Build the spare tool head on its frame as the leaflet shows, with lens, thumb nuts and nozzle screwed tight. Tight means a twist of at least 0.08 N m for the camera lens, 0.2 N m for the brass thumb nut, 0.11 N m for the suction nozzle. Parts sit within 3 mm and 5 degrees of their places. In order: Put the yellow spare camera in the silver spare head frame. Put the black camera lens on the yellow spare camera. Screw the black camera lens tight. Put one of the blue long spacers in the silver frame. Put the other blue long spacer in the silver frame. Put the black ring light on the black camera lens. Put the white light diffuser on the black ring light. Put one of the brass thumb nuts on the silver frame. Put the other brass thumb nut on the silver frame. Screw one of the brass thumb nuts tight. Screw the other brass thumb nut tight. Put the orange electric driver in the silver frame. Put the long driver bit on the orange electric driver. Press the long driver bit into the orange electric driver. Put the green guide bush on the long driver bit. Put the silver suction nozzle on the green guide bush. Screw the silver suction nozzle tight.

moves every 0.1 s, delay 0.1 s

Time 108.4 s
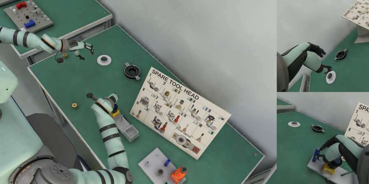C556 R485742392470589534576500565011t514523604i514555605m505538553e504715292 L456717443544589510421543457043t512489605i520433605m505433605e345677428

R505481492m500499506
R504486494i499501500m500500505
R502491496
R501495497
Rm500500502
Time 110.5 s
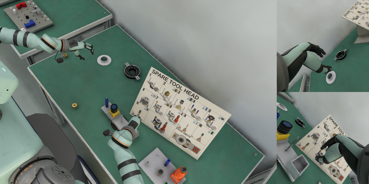C556 R521733354519594530547465581015t513520604i513558605m505536563e521695252 L456717443544589510421543457043t512489605i520433605m505433605e345677428

R531502465489491489500e506461475
R530501467487492491500e506460482
R528500469485494493500
R527501470484495493500
R526502472483496493500
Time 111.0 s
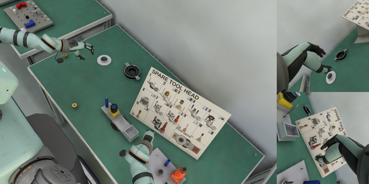C556 R538734336533594512528478593015t513520604i513558605m505536563e524674240 L456717443543589510421543457043t512489605i520433605m505433605e345677428

R525504473484497493500
R523506476487498494500
R520508481490499495500
R513509488493500497500
R507508494
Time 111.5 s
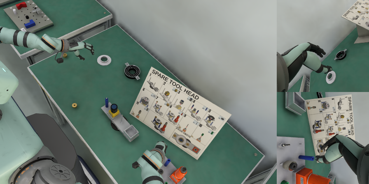C556 R551738323544590491522498597015t513520604i513558605m505536563e525665238 L456717443543589510421543457043t512489605i520433605m505433605e345677428

R503504497
hold
hold
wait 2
R499499500
R499499501
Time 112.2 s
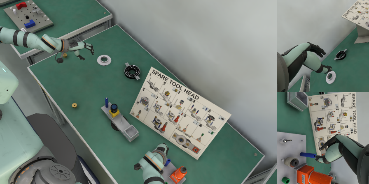C556 R553740322544589490523500597015t513520604i513558605m505536563e525666239 L456717443543589510421543457043t512489605i520433605m505433605e345677428

hold
hold
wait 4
R502504499
R504510498
R505514497
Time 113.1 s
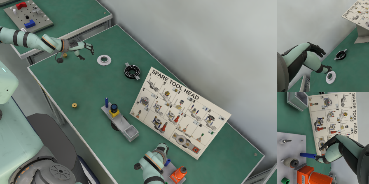C556 R553741322544589490523500597015t513520604i513558605m505536563e525667239 L456717443543589510421543457043t512489605i520433605m505433605e345677428

R507515497
R507514497
R505512497
R504509498
R504507499
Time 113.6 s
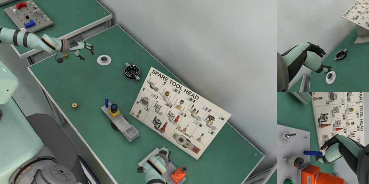C556 R557750321544589490523500597015t513520604i513558605m505536563e525672240 L456717443543589510421543457043t512489605i520433605m505433605e345677428

R502504499
hold
hold
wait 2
Rt500505500i500495500
R499498499
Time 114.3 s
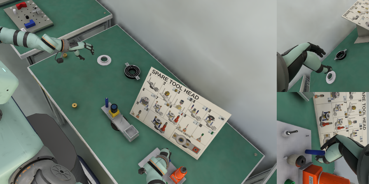C556 R558752321544589490523500597015t513520604i513558605m505536563e525673241 L456717443543589510421543457043t512489605i520433605m505433605e345677428

Ri500495500
Rt500504500i501494500
Rt500503500i501495500
Rt500504500i501494500
Rt500501499i500497499
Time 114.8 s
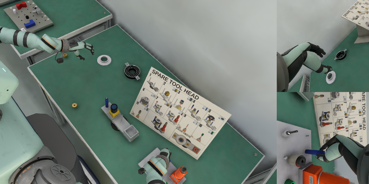C556 R558752321544589490523500597006t513525605i513551606m505536563e525673241 L456717443543589510421543457043t512489605i520433605m505433605e345677428

Rt500506498i501493497m500500498
Rt501511497i502489496m500500497
Rt501513496i502489496
R499497499m500500497
R499494500i501489496m500500497
